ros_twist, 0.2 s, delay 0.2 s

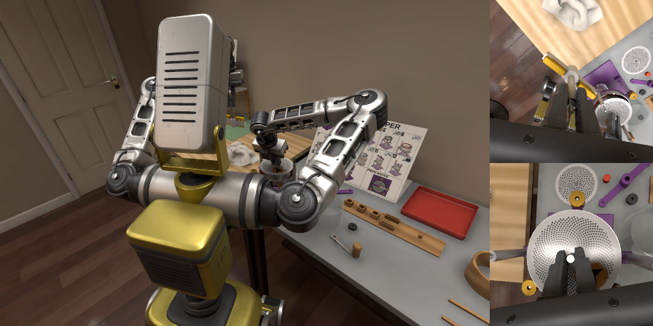R 407 -96 213, 41 -11 -91, -25 -97 0, 11. L 526 103 390, 0 -1 -100, 17 -99 1, 11. Base. Camera -339 -269 704, 78 31 -54, 31 -95 -10

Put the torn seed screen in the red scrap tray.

right_twist: {linear: {x: 0.000, y: 0.000, z: 0.158}, angular: {x: 0.00, y: 0.00, z: 0.00}}
right_gripper: {position: 0.000}
left_twist: {linear: {x: 0.000, y: 0.000, z: 0.000}, angular: {x: 0.00, y: 0.00, z: 0.00}}
left_gripper: {position: 0.000}
cmd_vel: {linear: {x: 0.000, y: 0.000}, angular: {z: 0.00}}
